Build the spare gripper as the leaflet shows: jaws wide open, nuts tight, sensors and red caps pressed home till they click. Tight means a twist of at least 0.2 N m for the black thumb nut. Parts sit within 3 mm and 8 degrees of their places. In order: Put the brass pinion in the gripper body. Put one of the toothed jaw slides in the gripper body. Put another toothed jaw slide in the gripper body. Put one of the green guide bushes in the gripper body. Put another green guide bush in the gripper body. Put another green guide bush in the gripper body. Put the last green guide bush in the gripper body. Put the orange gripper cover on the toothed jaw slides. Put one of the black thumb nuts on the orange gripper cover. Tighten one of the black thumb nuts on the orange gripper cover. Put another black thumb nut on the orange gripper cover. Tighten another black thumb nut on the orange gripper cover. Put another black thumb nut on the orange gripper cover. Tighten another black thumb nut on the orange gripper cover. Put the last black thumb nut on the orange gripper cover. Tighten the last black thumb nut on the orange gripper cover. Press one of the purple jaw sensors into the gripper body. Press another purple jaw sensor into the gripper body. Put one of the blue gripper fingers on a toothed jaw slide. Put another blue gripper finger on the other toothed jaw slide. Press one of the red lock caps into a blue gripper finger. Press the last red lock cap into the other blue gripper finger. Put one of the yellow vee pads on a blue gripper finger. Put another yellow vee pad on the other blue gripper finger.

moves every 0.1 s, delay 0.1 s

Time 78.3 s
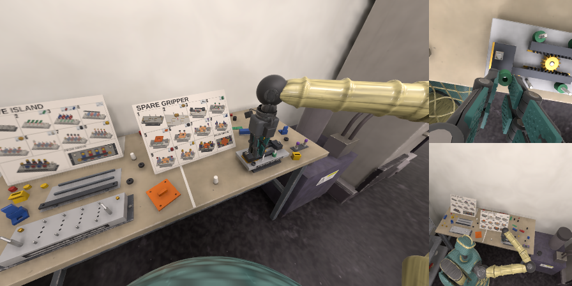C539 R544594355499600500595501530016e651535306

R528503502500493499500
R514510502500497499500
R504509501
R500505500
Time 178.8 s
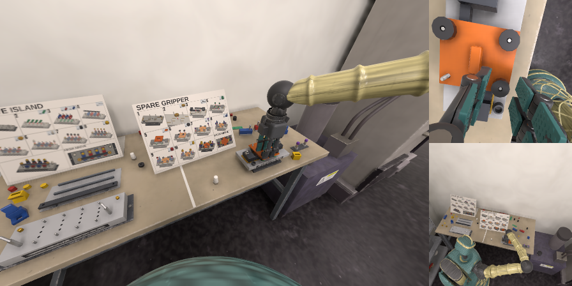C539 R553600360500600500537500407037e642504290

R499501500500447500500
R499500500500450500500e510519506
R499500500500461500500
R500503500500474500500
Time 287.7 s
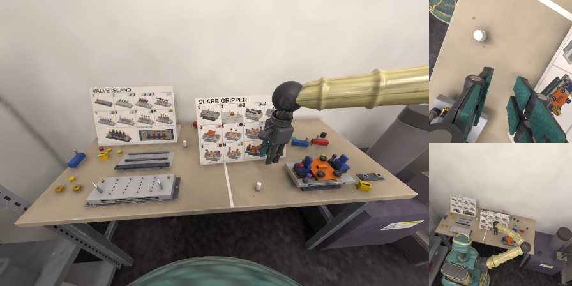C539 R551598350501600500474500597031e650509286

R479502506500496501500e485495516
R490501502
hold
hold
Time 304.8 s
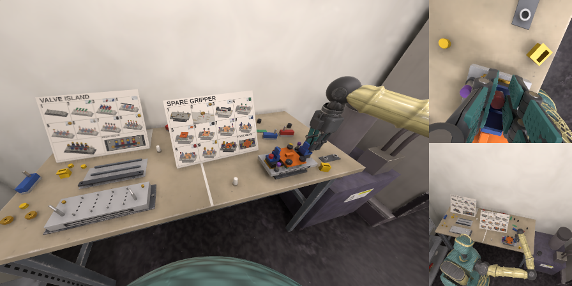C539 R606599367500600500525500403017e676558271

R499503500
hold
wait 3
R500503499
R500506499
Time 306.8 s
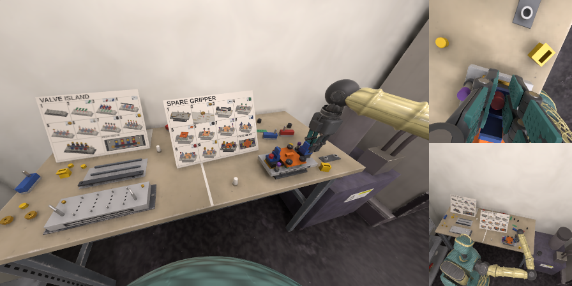C539 R605601367500600500525500403017e676558271

hold
hold
R501497500500500500510
R501497500500500500508
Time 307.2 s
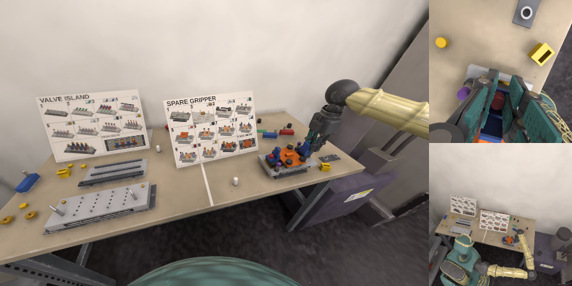C539 R605601367500600500525500403017e676558271

hold
R498499500
hold
hold
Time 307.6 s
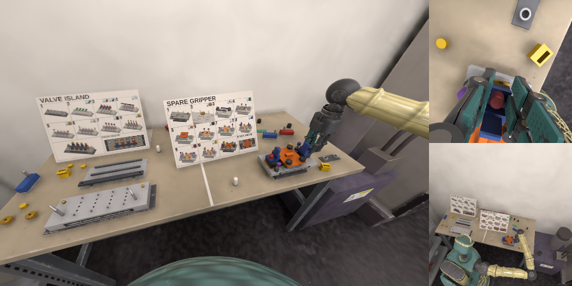C539 R606600367500600500525500403025e676558271

hold
R499488500
R501478499500498500500e499499502
R507480495500485500500e502502495
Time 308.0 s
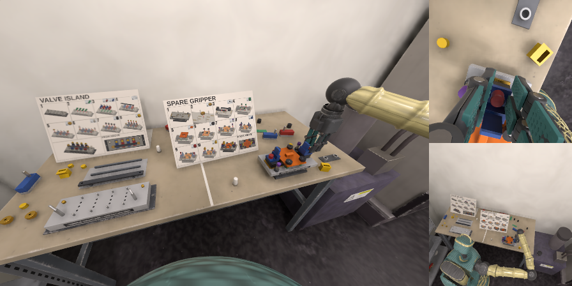C539 R605598367500600500525500403025e675558271

R516491490500471500521
R521502487500462500500
R522511485500458500500
R522516485500458500500
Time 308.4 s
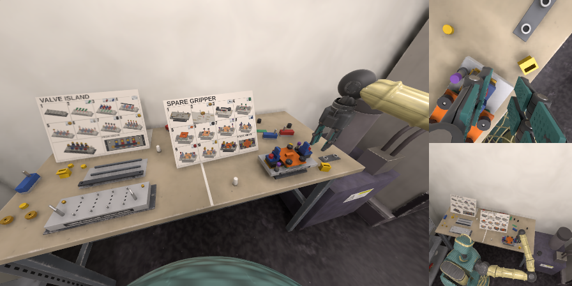C539 R611594363500600500559500419044e677560266

R522518485500459500500
R519516488500464499500
R514512491500472499500
R507506494500484500500
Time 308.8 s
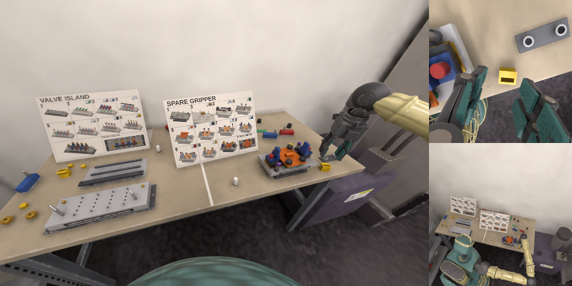C539 R621601357500600500595500468046e681566255

hold
hold
hold
hold
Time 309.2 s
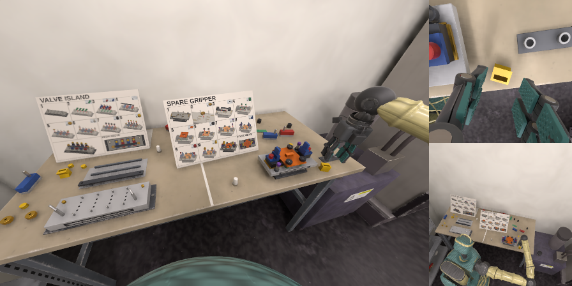C539 R623603355500600500598501481046e681568253

R500507500
R499516501
R499523501
R500525501500499500500
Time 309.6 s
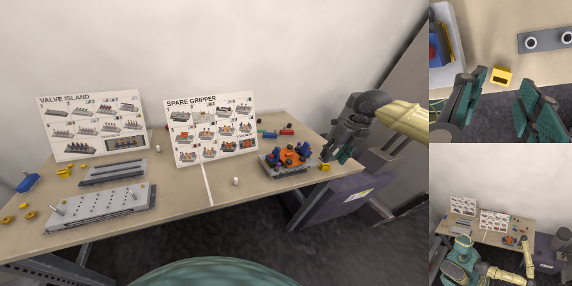C539 R623606355500600500598500481046e681569252

R500522500
R499518500
R499512500
R499508499
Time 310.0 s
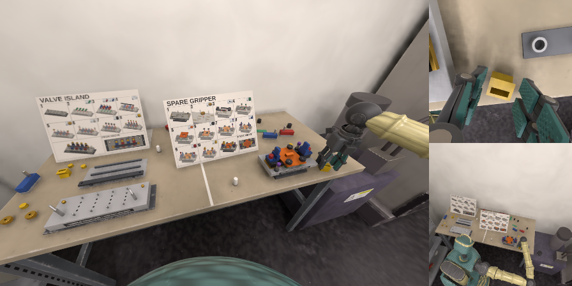C539 R623616356500600500598500482046e682570252

hold
R500501500
R500500500500500499460
R499500500500500499460
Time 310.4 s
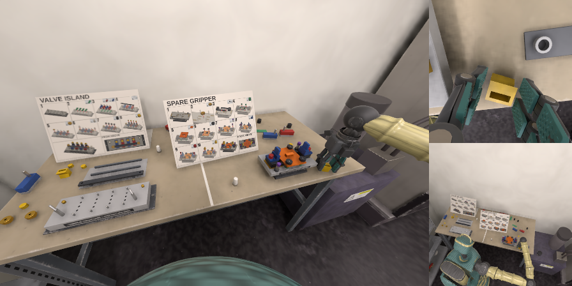C539 R623619356500600500598500482046e682571251

R499499500500500500460
R499499500500500500490
R499499500500500500490
R499499500500500500490
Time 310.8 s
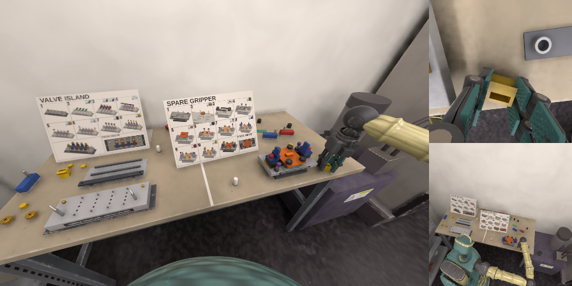C539 R623619356500600500598500482032e682571252

hold
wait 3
R499489499
R499476499
R499463500
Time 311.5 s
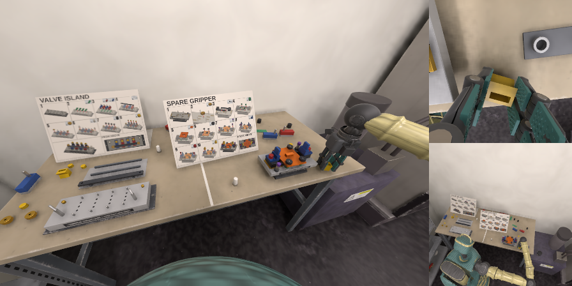C539 R623615355500600500598500482032e682571251

R497455500500501500500e498493508
R492451501500504500500
R485453500499508500500
R474458500499514500500
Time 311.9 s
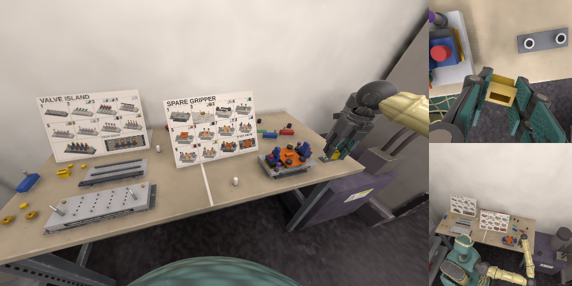C539 R621596356500600500597500478032e681567254

R463467500500520500500
R455479500500525500500
R450489500500527500500
R448494501499528500500e487481531
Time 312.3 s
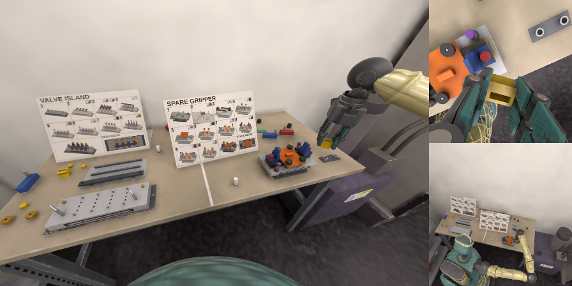C539 R604584356501600500585500448032e678558264

R447496501499529501500e485481532
R447497500500529501500e484481531
R448496500500529501500
R449496500500528501500
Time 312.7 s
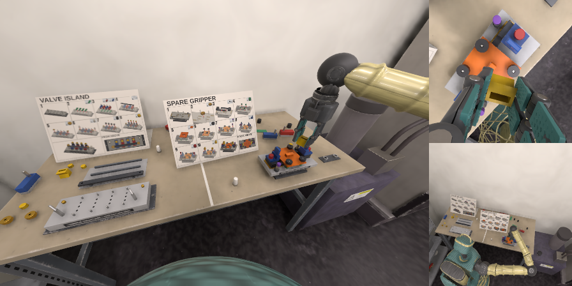C539 R582582356501600500555499416032e671549278

R454498500500525501500
R468504500500517501500
R483511500500509501500
R494510500500504501500
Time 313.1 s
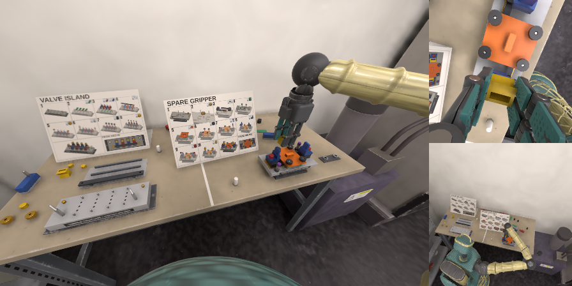C539 R565582357501600499526499403032e664539289

R499505500
hold
hold
R499500500
hold
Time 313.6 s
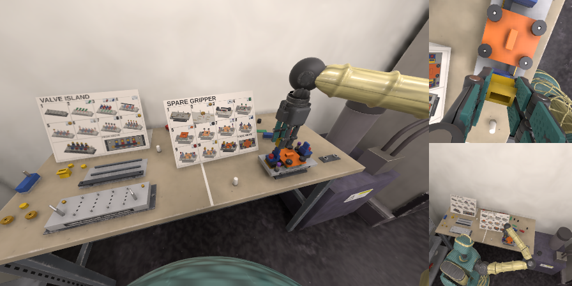C539 R564584357500600499524500403032e663540290

hold
R500504500e501506502
R501509500
R501511501
R499510501
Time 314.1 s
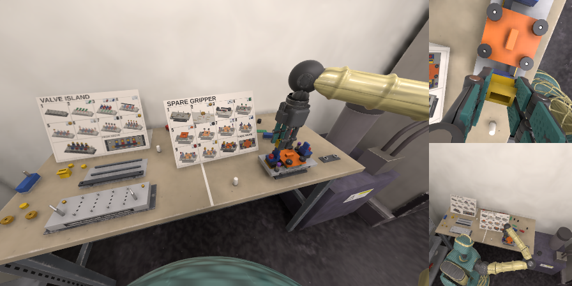C539 R564586357500600499524499403032e664542291

R498513500
R499514499501500499500
R500511499
R500507500500500500500
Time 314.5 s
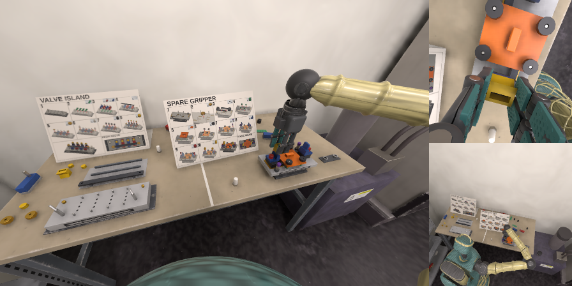C539 R564592357500600500524500403032e664543291

R499503500
R499501500
hold
hold
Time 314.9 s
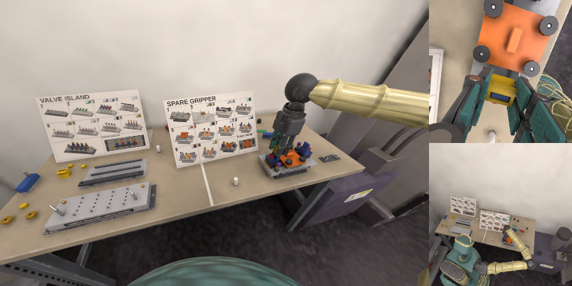C539 R564594357500600500524500403032e664544291

R499501500500500500510
R499501500500500500507
hold
hold
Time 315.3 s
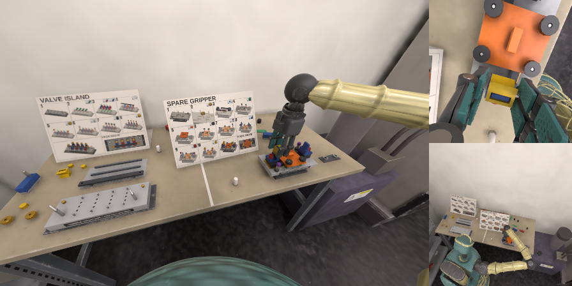C539 R564594357500600499524499403040e664544291

hold
hold
R500490500
R498481499
R491475498500498500500
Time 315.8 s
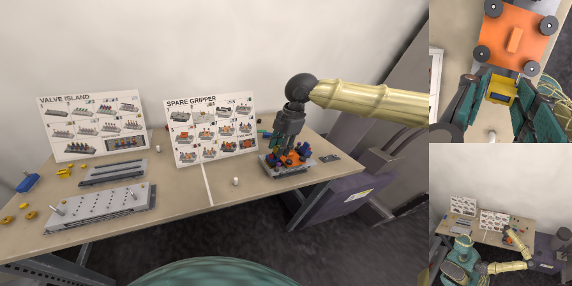C539 R564593357500600500524500403040e664543291

R483476496500496500506e489488510
R472492495500494500500e486492518
R464511493500492500500
R465520493500492500500
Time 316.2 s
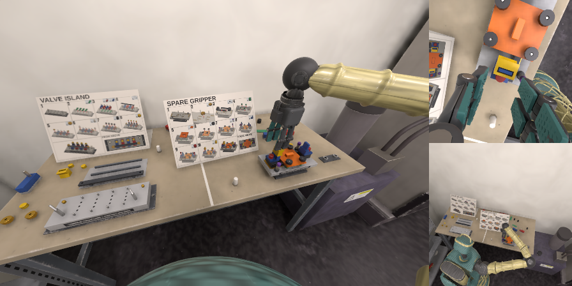C539 R557585356500600500529500404046e660538295

R470520493500494500500
R478516495500496500500
R486511497500497501500
R493505499500498501500e498504505
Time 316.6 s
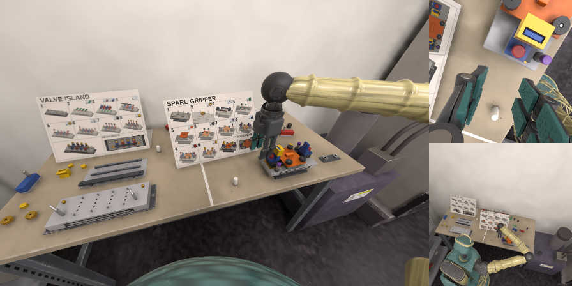C539 R544593353501600500538500408046e653536304

hold
hold
hold
hold
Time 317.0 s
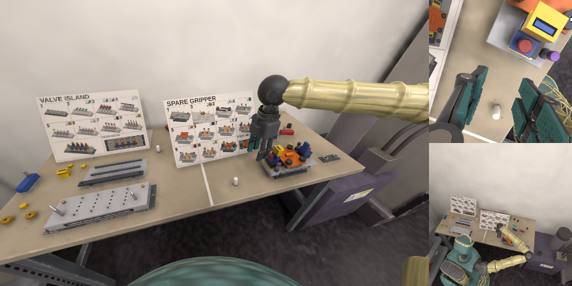C539 R542594353500600500540500408046e652537305

B500500507
B500500520
B500500535
R498500500 B500500547
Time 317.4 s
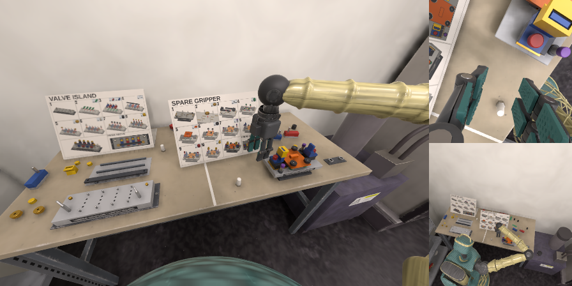C539 R542594353500600500540500408046e653537303

R498500500 B500500557
R498500500 B500500565
B500500571
B500500573
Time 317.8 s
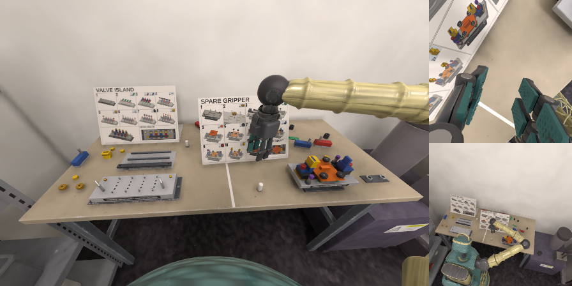C539 R542594353500600500540500408046e655537301

R499500500 B500500571
B500500566
B500500559
B500500549
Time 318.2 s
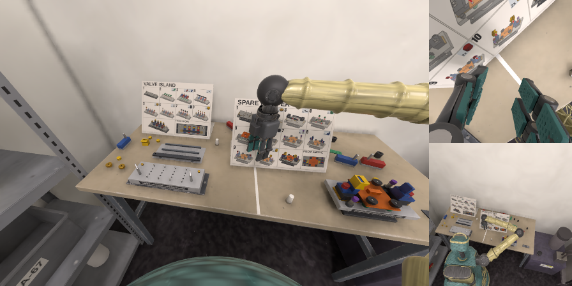C539 R542594353500600500540500408046e654537302

B500500537
R501499499 B500500523
hold
R502500499
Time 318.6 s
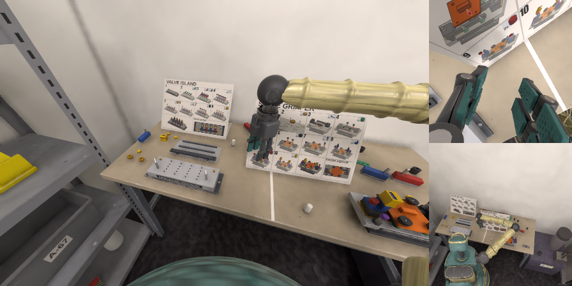C539 R542594353500600500540500408046e653537305

R501500499
hold
hold
hold
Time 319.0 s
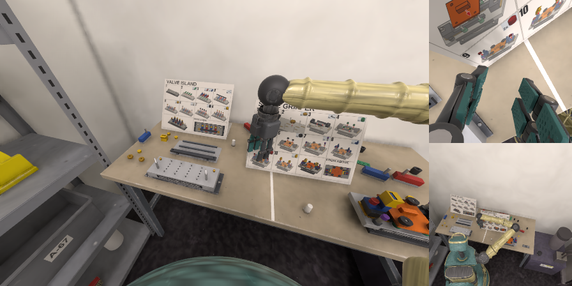C539 R542594353500600500540500408046e653537305

R498500501
R490501505500498500500
R479501510500495500500
R466502517500492500500e472494529
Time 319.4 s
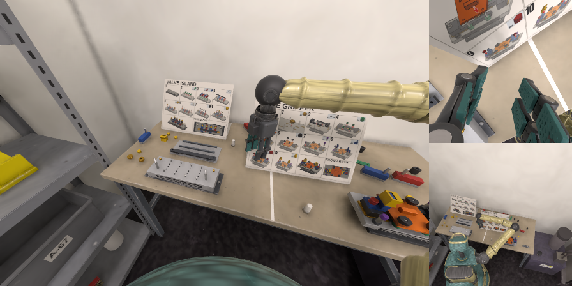C539 R539594354500600500542500409046e651536307

R457503522500490500500e463494537
R453504525500489500500e459494538
R451504526501488500500e456496537
R451503525501488500500e455497534
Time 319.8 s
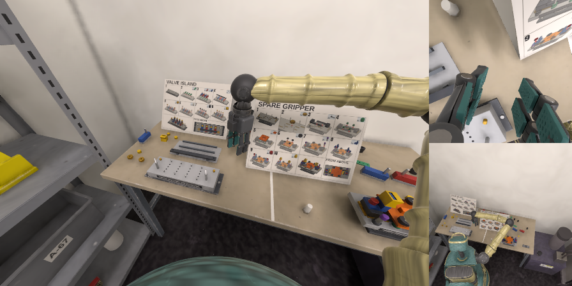C539 R521596365501600499555499417046e636533322

R451503525501488501500e455500532
R451503526501489501500e455502530
R451504526501489501500e453503528
R451504526501488501500e452504525
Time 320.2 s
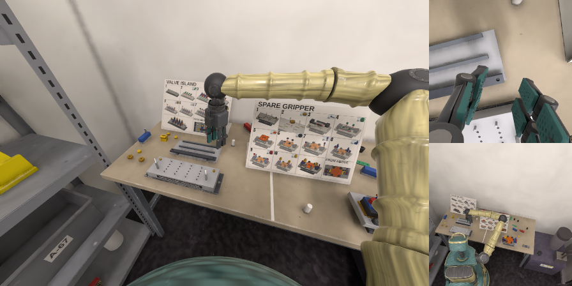C539 R500597376501600499569499428046e616533337

R451504525501488500500e452505523
R451503525501488500500e451505521
R452503526501489501500e452507519
R453504526501489501500e452509517
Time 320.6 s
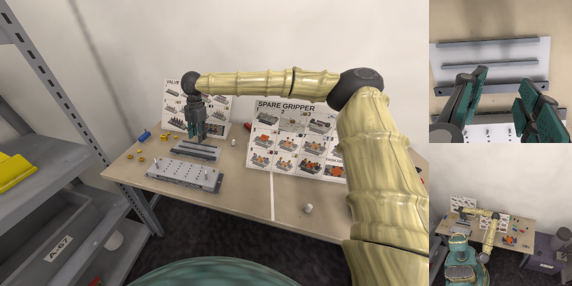C539 R479599388501600499581499442046e594535348

R453504526501488501500e451508514
R451504526501488501500e449509512
R451503526501488500500e447511510
R451503526501489500500e446512508
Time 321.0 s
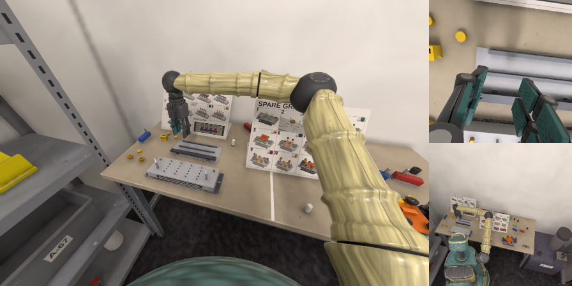C539 R458601400500600499590499457046e572539355

R452504525501489501500e446511505
R455504524502489501500e449510502
R460503521502490500500e453512500
R471502516501493500500e465508498
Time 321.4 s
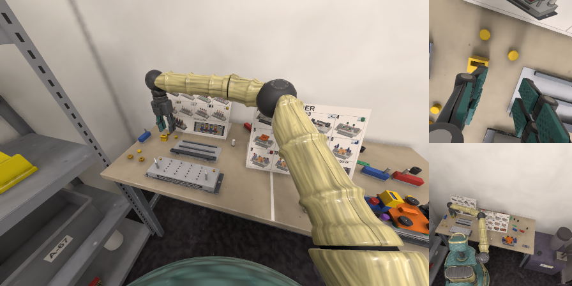C539 R437602411501600499596499473046e547544358

R482501510501496501500e479504498
R493499505
R498499502
hold
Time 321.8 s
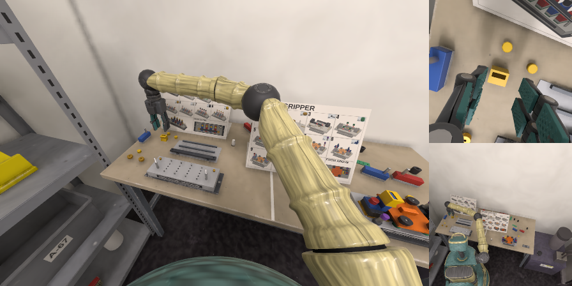C539 R431602415500600499598500478046e536547357

hold
hold
R502500500
R501501500
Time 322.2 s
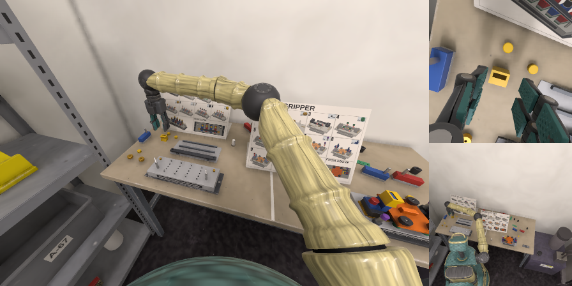C539 R430603415500600500598500478046e536546357

R499507500
R498515500
R499523500
R500526500e501514504
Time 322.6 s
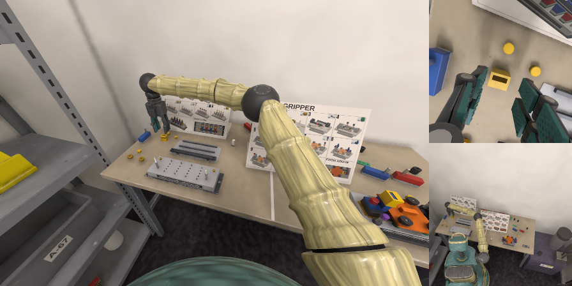C539 R430607415500600500598500478046e536548358

R500523500e501515504
R500517500
R500512500
R500508500
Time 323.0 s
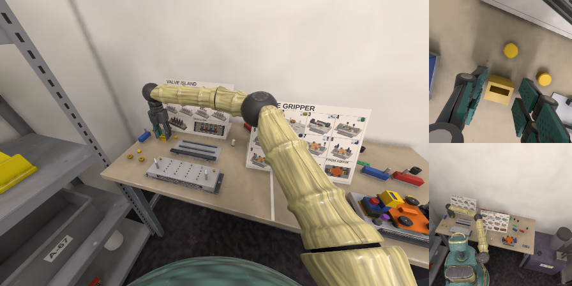C539 R430617415500600500598500478046e536553359

hold
hold
R500499500501500500460
R500500500500500500460
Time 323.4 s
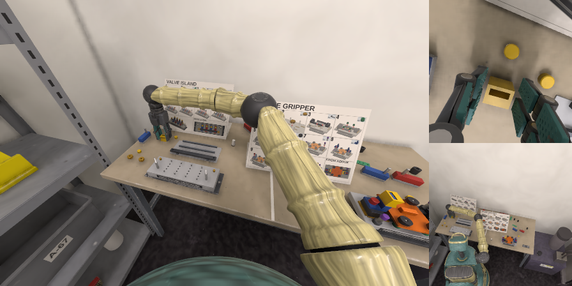C539 R430618415500600500598500478046e536554359

R500500500500500500460
R500500500500500500466
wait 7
R499501500
hold
hold
